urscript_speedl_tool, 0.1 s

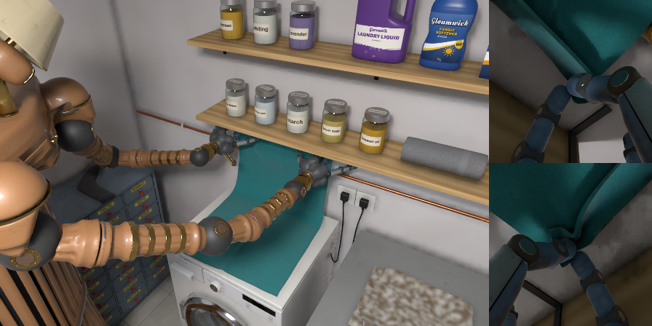R 313 816 1274, 56 3 83, 2 -100 3, 0, tips 0 -6 176, 116 0 177, -1 14 178, -124 0 174. L -58 813 1522, 56 3 83, -2 100 -2, 0, tips 0 8 175, 116 0 177, 3 -10 176, -115 0 177. Camera 2014, -2 55 84, 100 3 0

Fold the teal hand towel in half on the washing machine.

speedl(in_tool([0.008, -0.022, -0.077, 0.14, -0.01, 0.03]), a=5) # right
rq_move(255) # right
set_thumb([0.000, 0.000, 0.000]) # right
set_index([0.000, 0.000, 0.000]) # right
set_middle([0.000, 0.000, 0.000]) # right
set_ring([0.000, 0.000, 0.000]) # right
speedl(in_tool([-0.003, 0.020, -0.077, -0.13, 0.00, -0.03]), a=5) # left
rq_move(255) # left
set_thumb([0.000, 0.000, 0.000]) # left
set_index([0.000, 0.000, 0.000]) # left
set_middle([0.000, 0.000, 0.000]) # left
set_ring([0.000, 0.000, 0.000]) # left
